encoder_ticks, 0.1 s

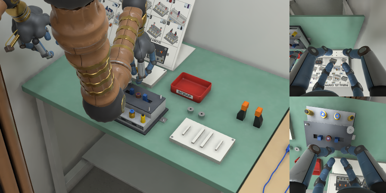R joints -31 14 -1 88 0 -102 -28, 559 54 112, 0 -1 -100, 50 87 -1, 34, tips 0 -27 179, 26 0 179, 0 26 179, -26 0 178. L joints 9 -37 3 144 3 -79 -48, 380 304 221, 46 7 -88, -72 61 -33, 50, tips 0 35 179, 35 0 179, 0 -35 179, -34 0 179. Torso joints 645. Base. Camera -348 -800 1102, 56 50 -66, 67 -74 0
1694,2209,2037,3049,2046,885,1727,34,0,-27,179,26,0,179,0,26,179,-26,0,178,2153,1631,2081,3684,2085,1146,1503,50,0,35,179,35,0,179,0,-35,179,-34,0,179,645,0,0,2048

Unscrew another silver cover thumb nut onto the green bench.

1671,2218,2037,3033,2053,892,1814,33,0,-26,179,27,0,179,0,26,179,-26,0,178,2153,1631,2081,3684,2085,1146,1503,49,0,34,178,35,0,178,0,-34,178,-34,0,178,645,0,0,2048
